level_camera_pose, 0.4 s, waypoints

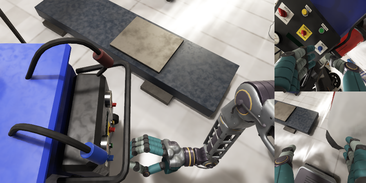R 807 822 135, 10 81 58, 98 4 -21, 202, tips 0 -119 232, 37 116 235, 0 116 235, -37 116 235. L -19 909 123, -100 0 -2, 1 71 -70, 40, tips 0 35 232, 37 -33 234, 0 -33 234, -37 -33 234. Camera 1598, 0 89 45, 100 0 0
R702706284510581558598504479202t500500500i500500500m500500500r500500500 L495727281400500498501571430040t500500500i500500500m500500500r500500500

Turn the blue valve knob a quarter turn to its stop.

L482727280400500499501571430028t500494500i500505500m500505500r500506500
